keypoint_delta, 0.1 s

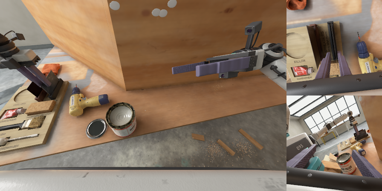R 125 173 232, -98 5 -21, -14 59 79, 118. L -516 353 358, 0 100 0, 98 0 20, 22. Base. Head 0 51. Camera 1366, 0 78 62, 100 0 0

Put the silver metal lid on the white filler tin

L500500500 B500500500
